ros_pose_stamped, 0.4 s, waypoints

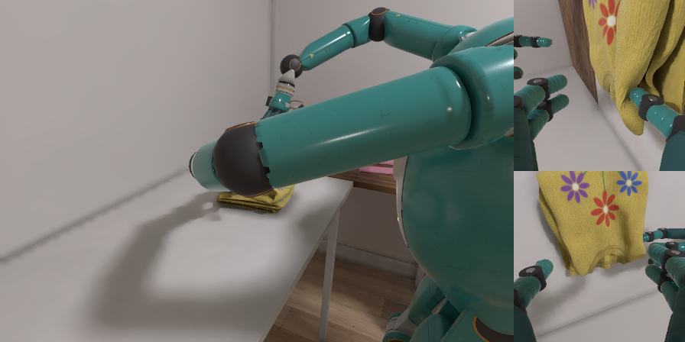R 527 -146 961, 13 37 -92, -5 93 37, 99, tips 0 -59 146, 12 58 147, -12 58 147. L 554 -19 900, 16 -91 -39, 13 41 -90, 65, tips 0 41 145, 12 -41 147, -12 -41 146. Base. Camera 118 694 1229, 44 -82 -37, -88 -48 -1
right_pose: {position: {x: 0.5272, y: -0.1458, z: 0.9610}, orientation: {x: -0.014, y: 0.979, z: 0.190, w: 0.068}}
right_gripper: {position: 0.0994}
right_thumb: {thumb_x: 0.0000, thumb_y: -0.0587, thumb_z: 0.1459}
right_index: {index_x: 0.0115, index_y: 0.0577, index_z: 0.1469}
right_middle: {middle_x: -0.0115, middle_y: 0.0578, middle_z: 0.1469}
left_pose: {position: {x: 0.5538, y: -0.0189, z: 0.9002}, orientation: {x: 0.010, y: 0.834, z: -0.542, w: 0.101}}
left_gripper: {position: 0.0652}
left_thumb: {thumb_x: 0.0000, thumb_y: 0.0415, thumb_z: 0.1454}
left_index: {index_x: 0.0115, index_y: -0.0410, index_z: 0.1466}
left_middle: {middle_x: -0.0115, middle_y: -0.0406, middle_z: 0.1464}
base: {forward: 0.0000, left: 0.0000, turn_left: 0.000}

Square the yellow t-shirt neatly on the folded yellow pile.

right_pose: {position: {x: 0.5273, y: -0.1455, z: 0.9608}, orientation: {x: -0.014, y: 0.979, z: 0.190, w: 0.068}}
right_gripper: {position: 0.0998}
right_thumb: {thumb_x: 0.0000, thumb_y: -0.0587, thumb_z: 0.1458}
right_index: {index_x: 0.0115, index_y: 0.0575, index_z: 0.1469}
right_middle: {middle_x: -0.0115, middle_y: 0.0582, middle_z: 0.1468}
left_pose: {position: {x: 0.5467, y: -0.0185, z: 0.8752}, orientation: {x: 0.006, y: 0.867, z: -0.488, w: 0.100}}
left_gripper: {position: 0.0649}
left_thumb: {thumb_x: 0.0000, thumb_y: 0.0415, thumb_z: 0.1451}
left_index: {index_x: 0.0115, index_y: -0.0409, index_z: 0.1466}
left_middle: {middle_x: -0.0115, middle_y: -0.0407, middle_z: 0.1465}
base: {forward: -0.0002, left: 0.0000, turn_left: 0.000}
